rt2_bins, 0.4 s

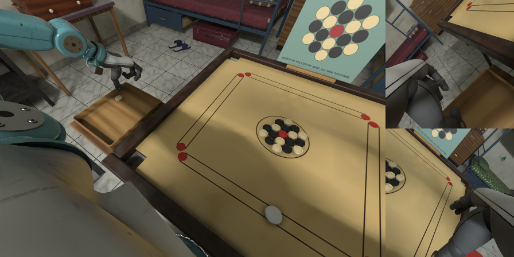R 526 -212 870, 0 0 -100, 100 0 0, 96, tips 15 -12 123, 21 106 124, 4 106 125. L 419 539 766, -1 1 -100, -100 -6 1, 21, tips 17 -22 107, 17 -73 107, 6 -43 74. Camera 222 49 1143, 44 40 -81, 67 -74 0

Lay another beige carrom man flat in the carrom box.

0 128 128 128 128 128 128 0 128 128 128 128 128 128 128 128 128 156 57 130 128 128 155 189 128 129 128 128 127 128 128 128 128
